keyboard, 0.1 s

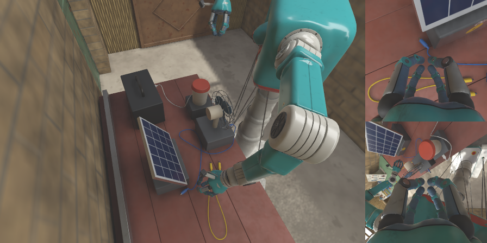R 146 461 813, -12 84 -53, 91 31 29, 13, tips 0 -14 123, 13 0 123, 0 13 123, -14 0 123. L 68 783 260, -61 79 6, -49 -44 76, 14, tips 0 14 123, 13 0 123, 0 -14 123, -14 0 123. Base. Camera 848, -1 80 60, 100 1 0

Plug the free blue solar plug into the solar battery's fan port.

L> a7 f7 w2
